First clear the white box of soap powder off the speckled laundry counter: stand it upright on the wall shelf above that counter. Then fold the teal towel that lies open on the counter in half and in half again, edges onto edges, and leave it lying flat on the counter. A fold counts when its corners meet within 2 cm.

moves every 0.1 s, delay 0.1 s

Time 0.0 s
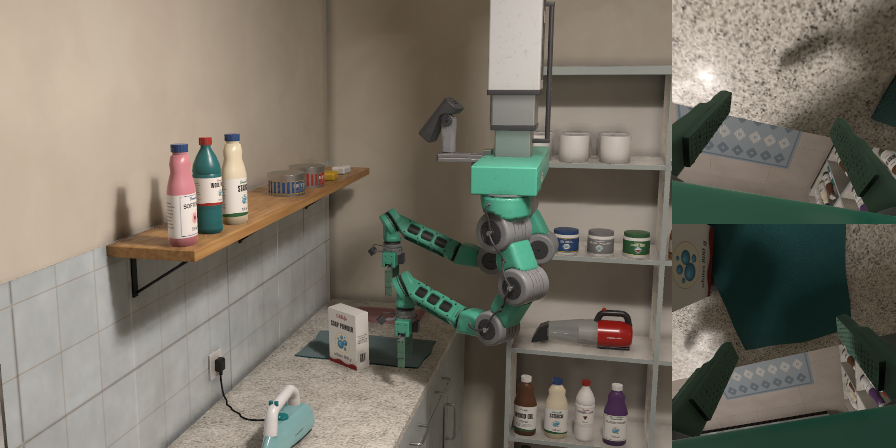C511 R547710996500600500529500596104e632672963 L553747917500600500529500596104e614695845

hold
R501502502501498502500 L499495501501501502500
R503506505503495504500 L497486502502502505500
R506514511505491508500 L494472505504504510500
R508520516508486512500 L490458508507507515500
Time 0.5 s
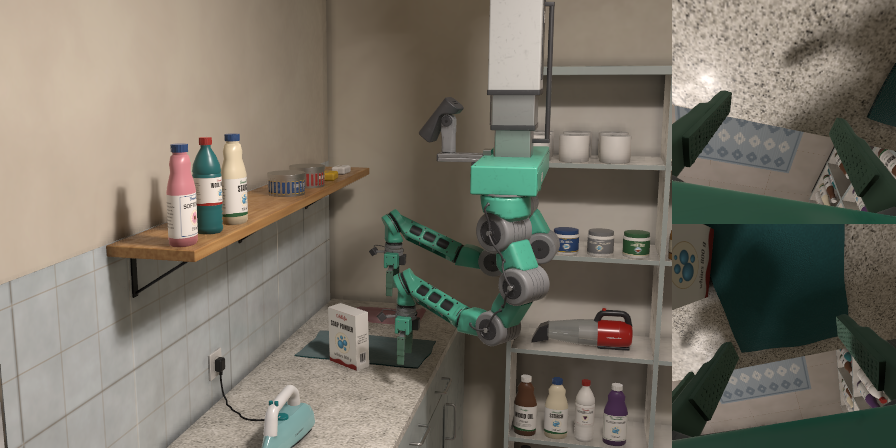C511 R548711998496600502525498597104e634674962 L553744917496600502530499595104e615695845

R510523520510482515500 L486445511509510520500
R511523521512479517500 L484438513510511522500
R511511517512476516500 L478439521512514524500
R511495511512473513500 L471446531514518524500
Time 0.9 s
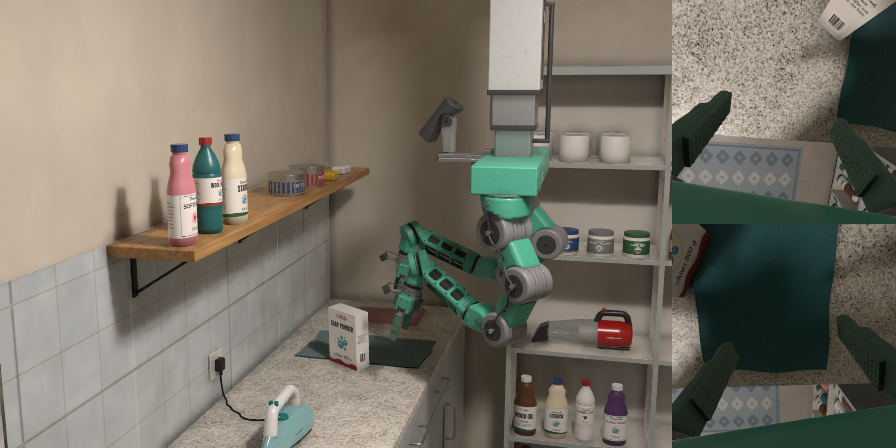C511 R552720999475596512501488599104e647682957 L547723922471594516543497590104e618695841

R510478504511473509500 L466458538514521523500
R509469499509475504500e512501492 L464469540513521521500e498503503
R507469496507479501500 L469480535511518517500
R505476496505485499500 L477487526509514512500
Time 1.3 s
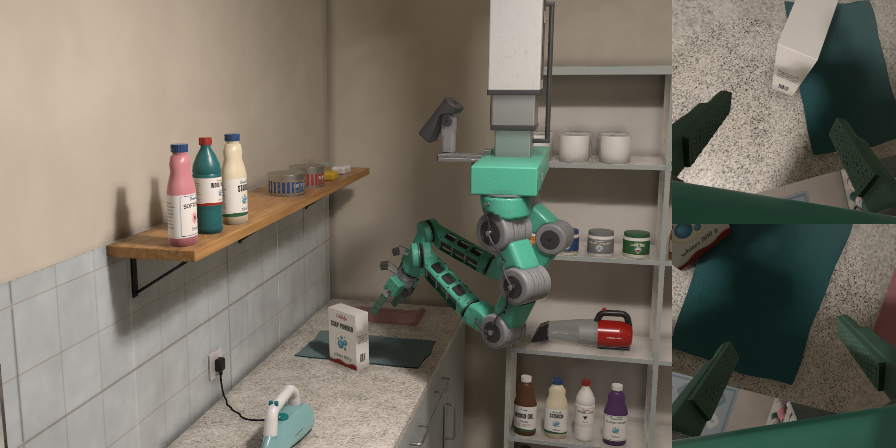C511 R556711999460591513469473591104e658684951 L535707936454578543566499575104e618696841

R504487497503491499500 L487492516506508507500
R501493499e500497500 L494497507e498507503
L498500502501501501500
hold
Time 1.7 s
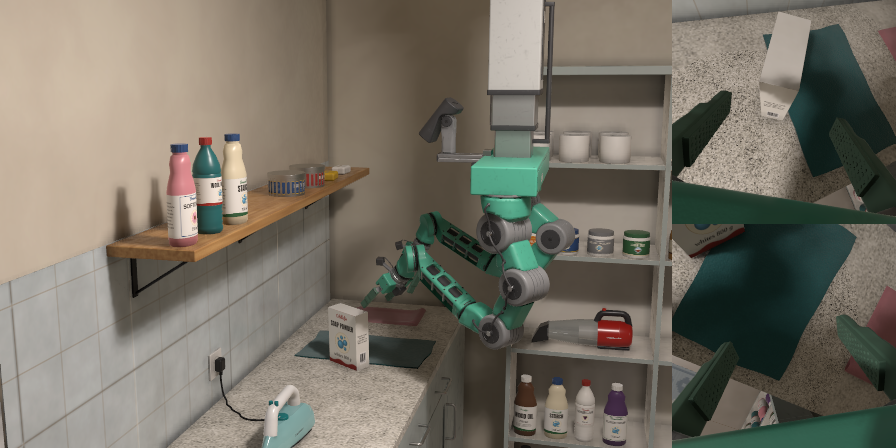C511 R557706999459591512459470586104e658683951 L530704941452571552574500568104e617697843

hold
L497506503502500502500
L493511507504500504496
L487518512507500507500
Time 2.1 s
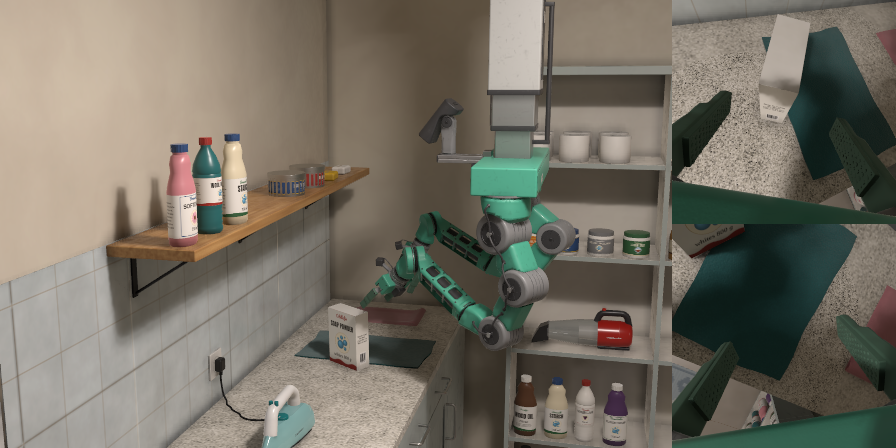C511 R557706999460591512459470586104e658683951 L529705942451569553574500567104e617698843

L481522516510500509492
L478527519512500511500
Re498508501 L476529521513500512496e503503497
Re499508501 L477527521511500511500e498505502
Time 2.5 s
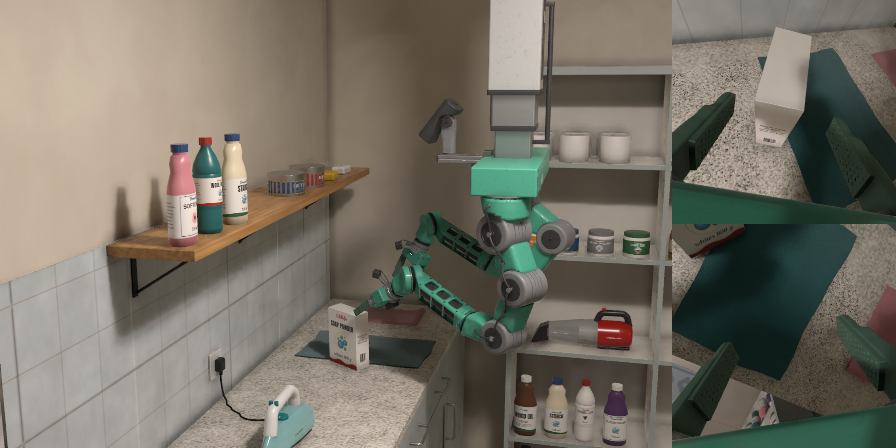C511 R557706999460591512459470586104e658683951 L522714949444555562574500567094e618701841

R500500500 L478523520509500509496
L480517520507500506500
L481516520504500503496
L481513520502500502500
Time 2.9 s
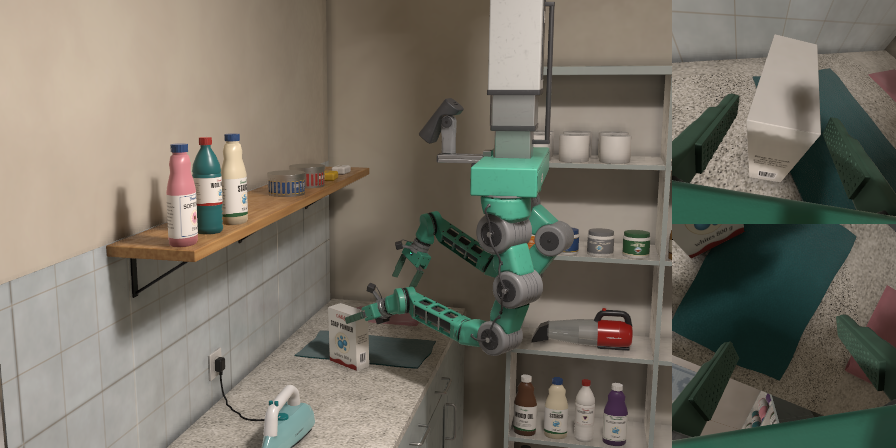C511 R557706999460591512459470586104e657685951 L514723957439542567574500567087e616702843

L481512520
L483511518
L487509514
L492505508
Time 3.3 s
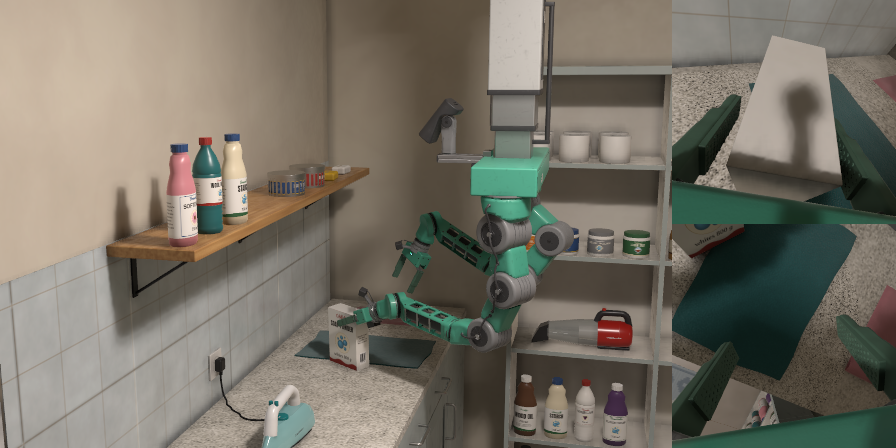C511 R557706999460591512459470586104e657685951 L507728964438541567574500567084e610702850

L497502503500500500497
hold
L500500500500500500460
L500500500500500500460
L500500500500500500460
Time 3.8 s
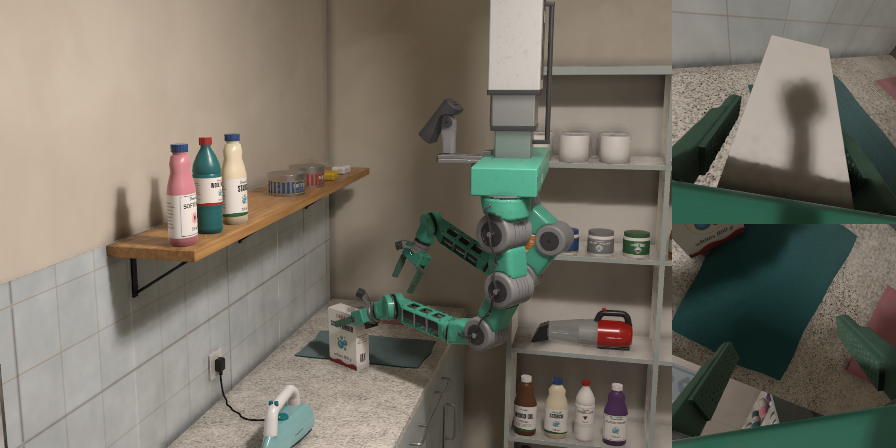C511 R557706999460591512459470586104e657685951 L505729966438541567574500567084e608702853

L500500500500500500460
L500500500500500500460
L500500500500500500460
L500500499500500500490
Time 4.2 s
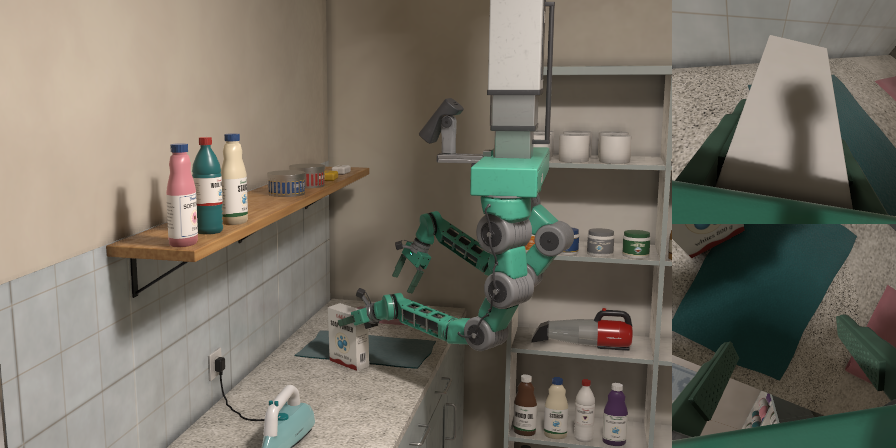C511 R557706999460591512459470586104e657685952 L505729966438541568574500567061e608702853

L500500499499500500490
L500500500499500500490
hold
hold
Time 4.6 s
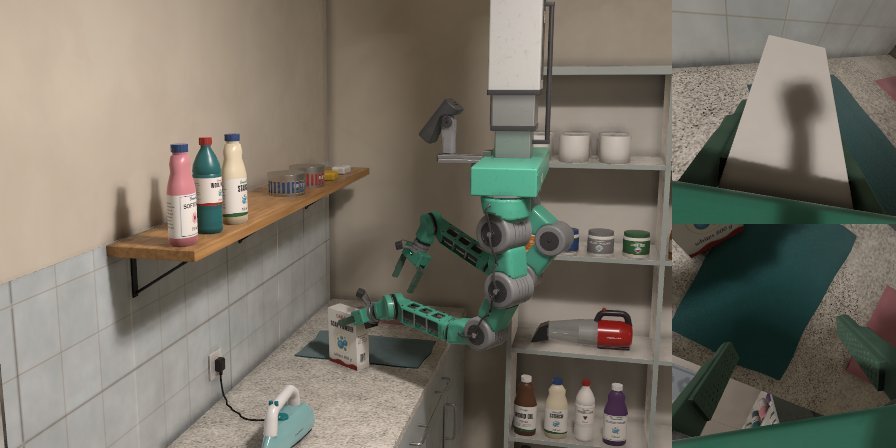C511 R557706999460591512459470586104e657685952 L505729966439541568574500567060e608702853

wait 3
L500491499
L499481498
L498468494
L495458489502499501500
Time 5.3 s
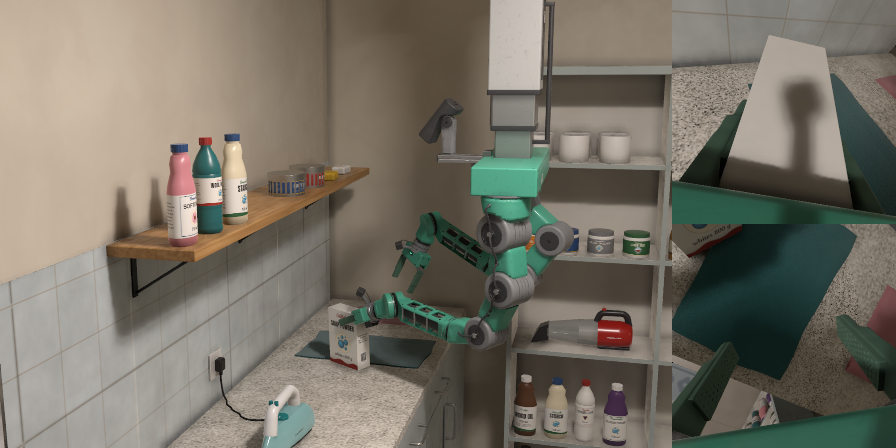C511 R557706999460591512459470586104e657685952 L506727965439543567574501567059e608702852

L493457476
L491463464501498501500
L489466453501497501500
L487467446501496502500
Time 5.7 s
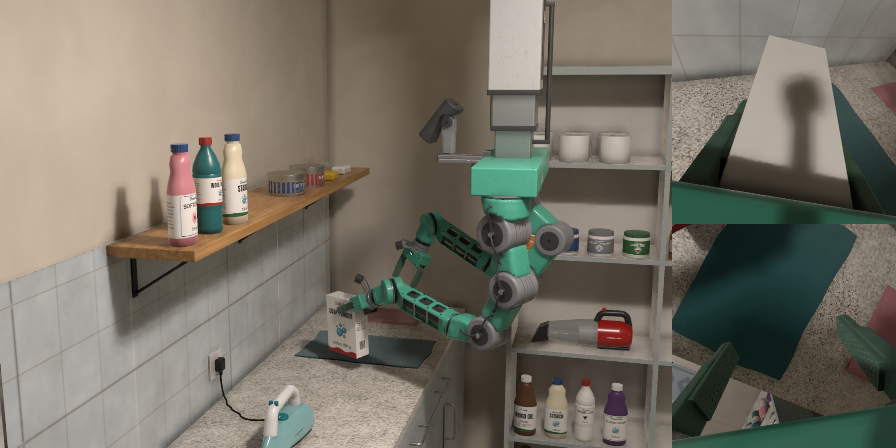C511 R557706999460591512459470586104e657685952 L504714957439543566573500568059e610701849

L487467443502496502500
L487468441
L487468442501497501500
L486469442501496501500
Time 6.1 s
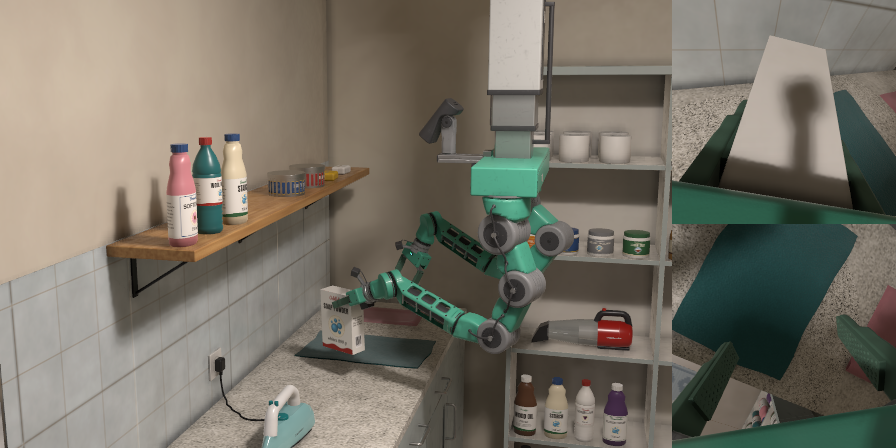C511 R557706999460591512459470586104e657685952 L500703935436542564570500571059e616700843

L486469442501496502500
L486469442501496502500
L486468442501496502500
L487469442501496502500
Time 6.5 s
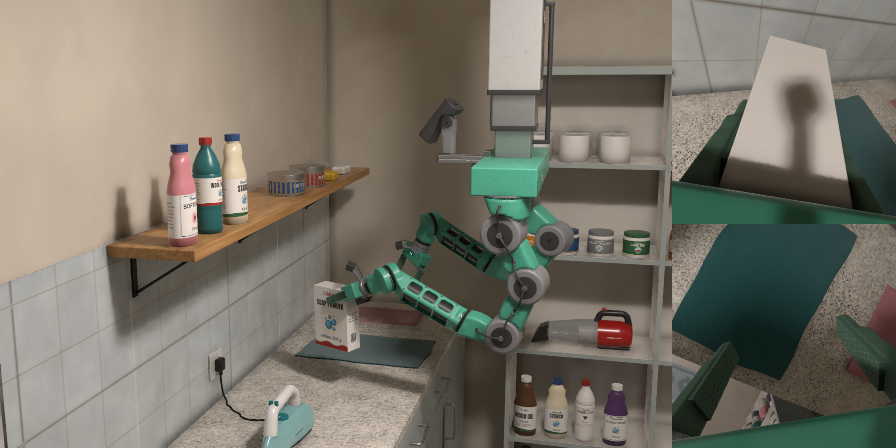C511 R557706999460591512459470586104e657685952 L495693912433543561567500574059e619699842

L487469442501496502500
L487468441501496502500
L487464443501496501500
L488459448501496502500
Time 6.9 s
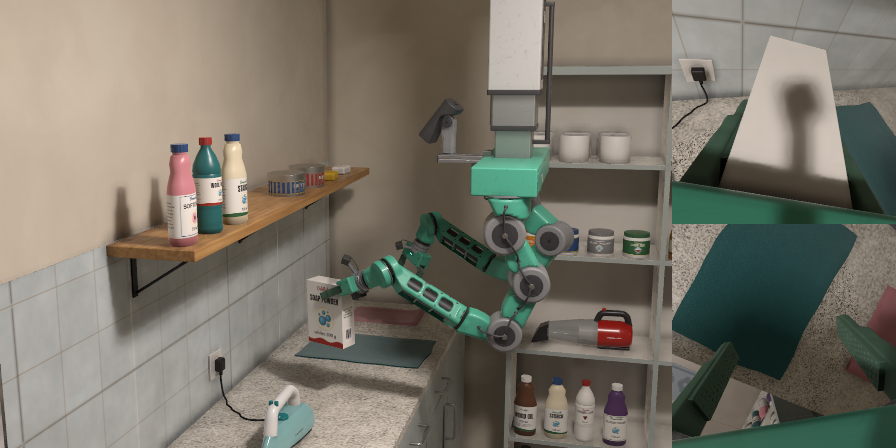C511 R557706999460591512459470586104e657685952 L490682890430542558564500577059e618698842

L489450457501497502500
L491443466501498502500
L493435475
L495433483501499502500
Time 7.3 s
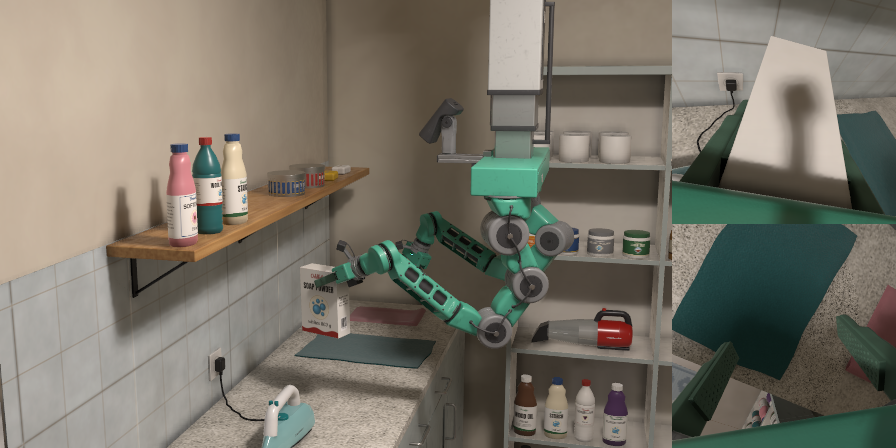C511 R557706999460591512459470586104e657685951 L486666872428542555561500579059e608695842

L497432489501499502500
L498434493
L498456496
L499480498
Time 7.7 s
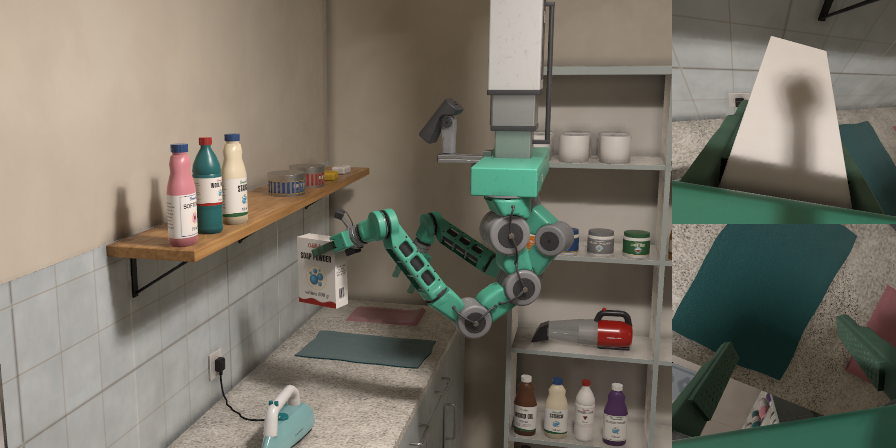C511 R557706999460591512459470586104e657685951 L485641867428542555560500580059e592686840

L500497500
hold
hold
hold
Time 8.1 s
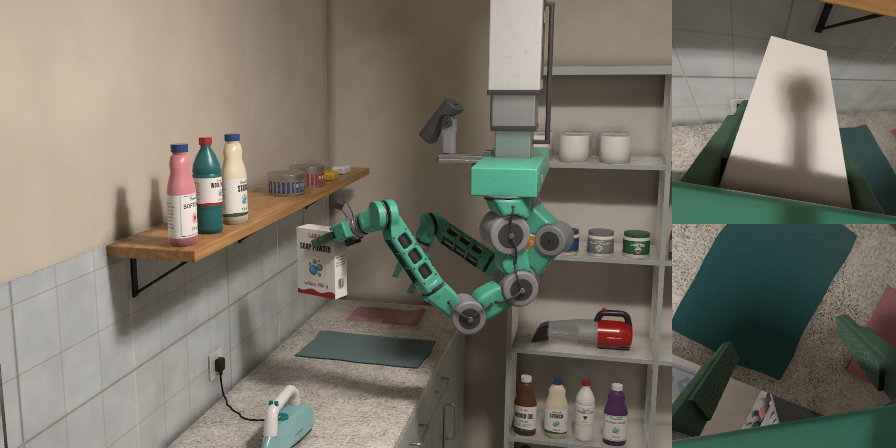C511 R557706999460591512459470586104e657685951 L485637867427541555560500580059e590684839

L500474499501499501500
L500450499
L500430499
L499433499
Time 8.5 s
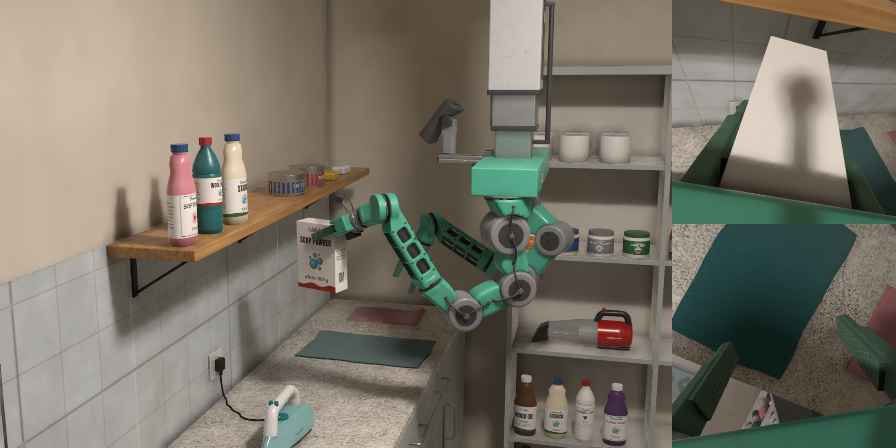C511 R557706999460591512459470586104e657685951 L485629867427541555560499580059e585680839

L500433499
L500434499
L500433499
L500433500
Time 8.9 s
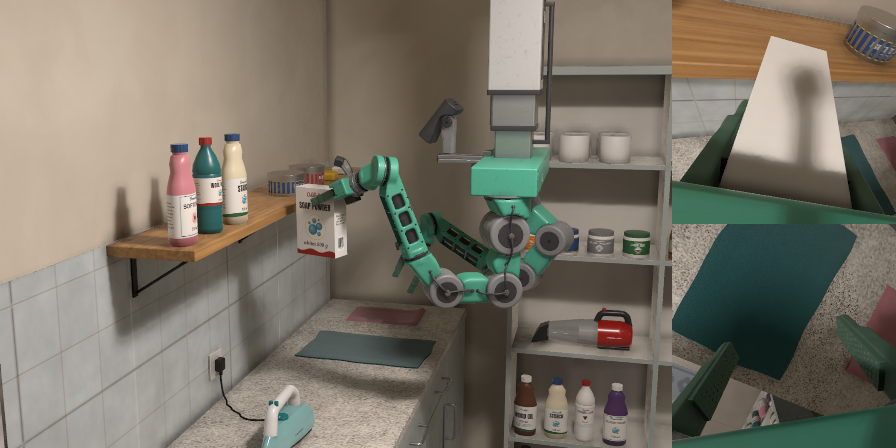C511 R557706999460591512459470586104e657685951 L485603866427542554560500580059e572662837

L500433500
Re500501500 L498435501e479449498
L490442507
L480451514
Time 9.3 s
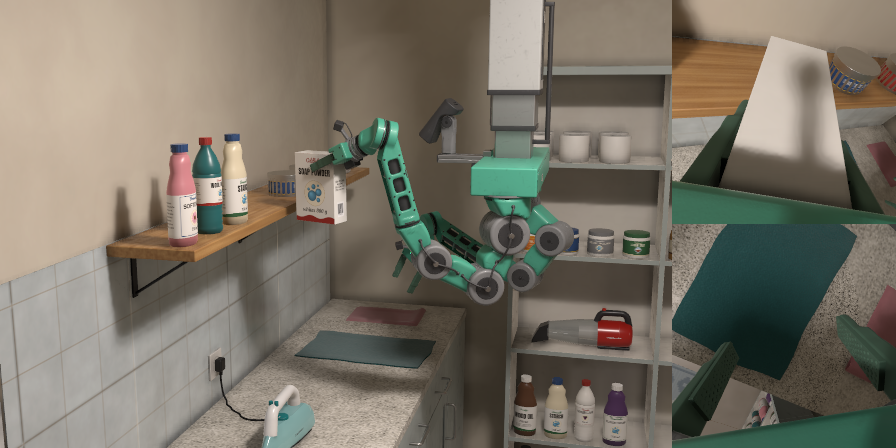C511 R557706999460591512459470586104e657685951 L485579867427542554560500580059e564641836

L469471523
L462487528
L457498532
L456499532
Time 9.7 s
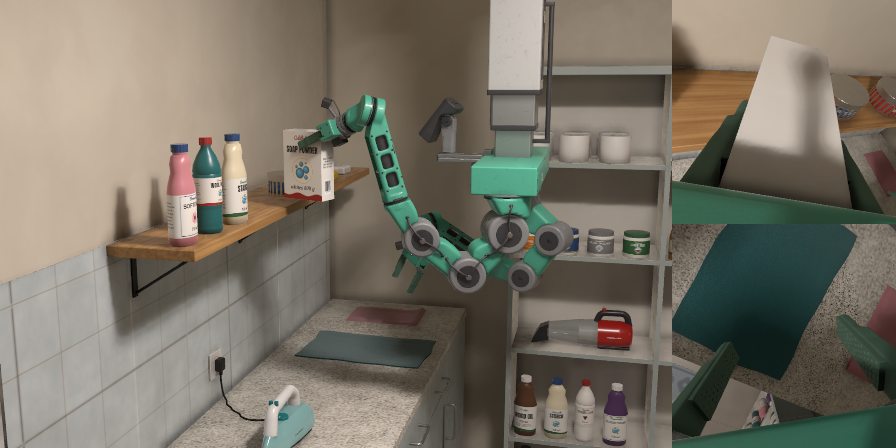C511 R557706999460591512459470586104e657685952 L474566874427541554560500580059e556627841

L456499532
L456499532
L457499532
L458499531
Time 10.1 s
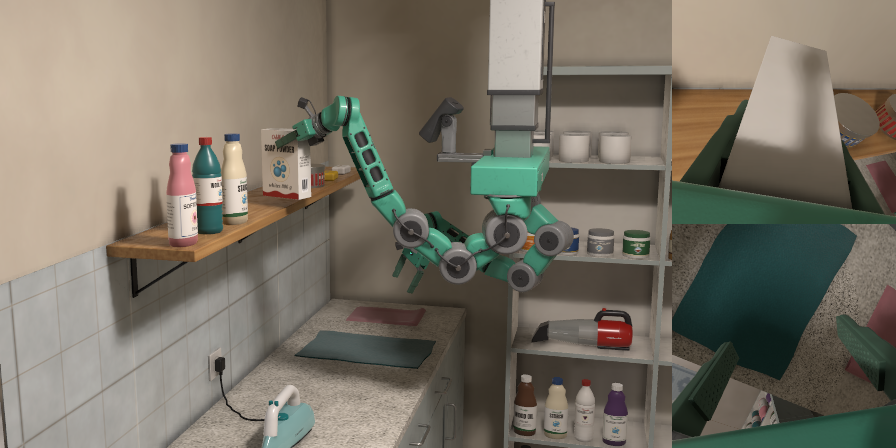C511 R557706999460591512459470586104e657685952 L457566887427541554560500580059e551622848

L464499527
L471500521
L481503514
L488507508
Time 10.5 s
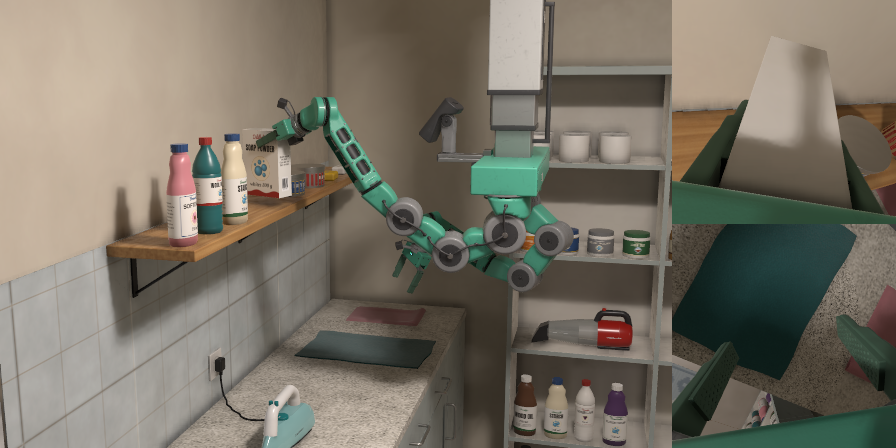C511 R557706999460591512459470586104e657685952 L443567898427541554560500580059e547615854

L495506503
hold
hold
hold
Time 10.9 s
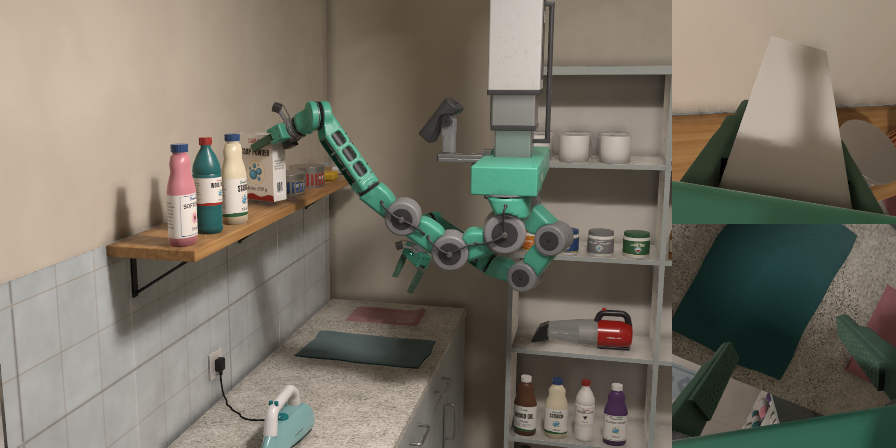C511 R557706999460591512459470586104e657685952 L440570900427541554559500580059e547616855

hold
L500497500501500502500
L500498500
L500500500
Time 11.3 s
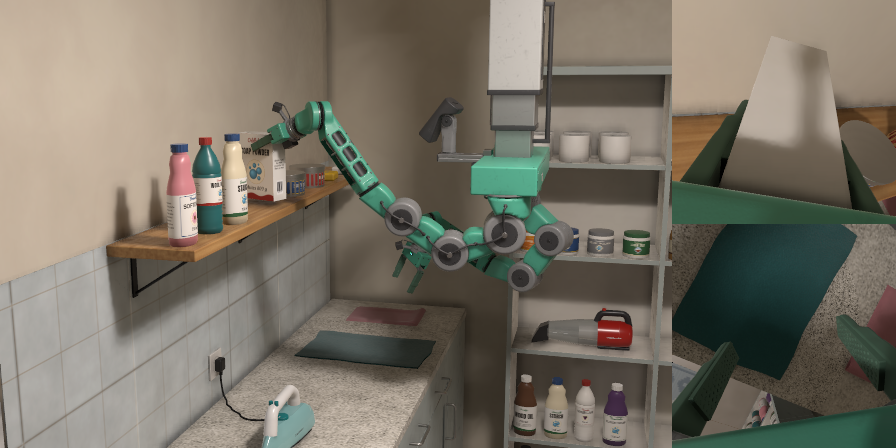C511 R557706999460591512459470586104e657685952 L440570900426540554559500580059e547616855

L500502500
L499503500
L499504500
L500503500
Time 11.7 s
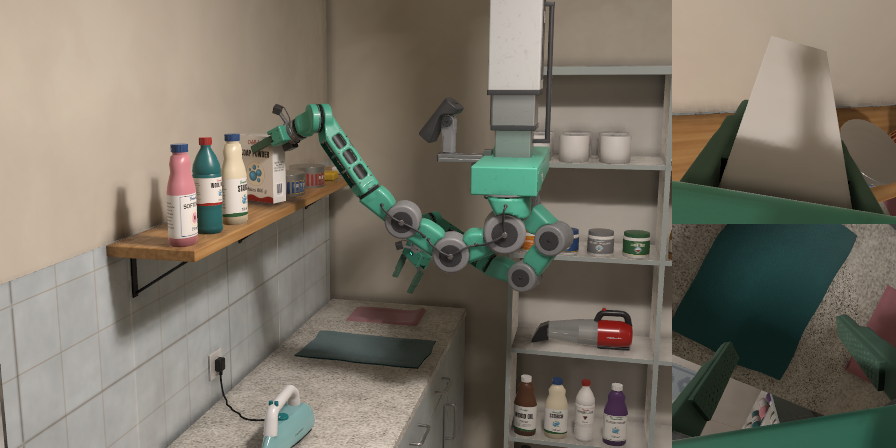C511 R557706999460591512459470586104e657685952 L440571900426540554559500580059e547618855

L500503500
L500503500
L500504500
L500503499
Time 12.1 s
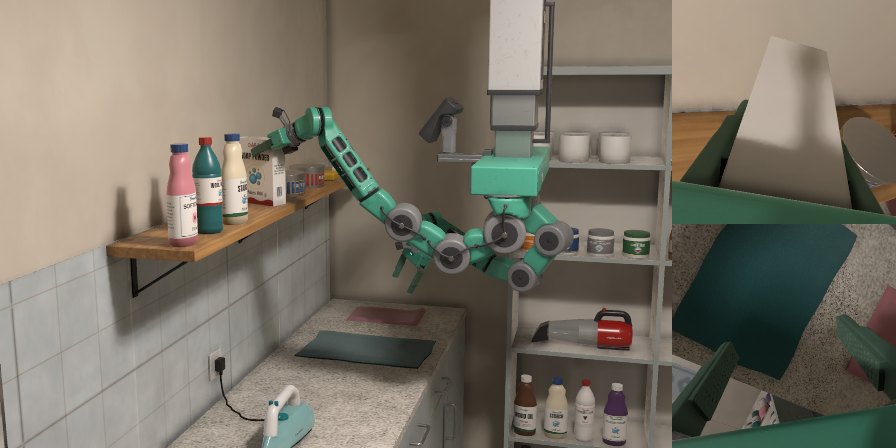C511 R557706999460591512459470586104e657685952 L440574900426540554559500580059e547620855

L500504500
L500498500
hold
hold
